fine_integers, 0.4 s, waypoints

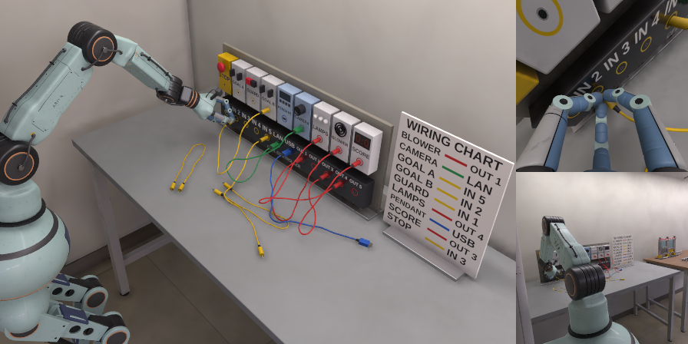R 700 90 84, 77 -21 -60, -63 -38 -68, 4, tips 0 -8 143, 11 4 145, -10 4 145. Base. Camera -138 -1333 1044, 45 67 -59, 83 -56 -1
69954,9009,8365,-20423,15193,-11903,385,0,-763,14299,1056,377,14508,-1007,425,14505,0,0,0

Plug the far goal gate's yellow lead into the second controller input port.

69860,9029,8406,-20410,15175,-11919,1686,0,-1880,14655,1606,928,14655,-1563,931,14646,2,19,0
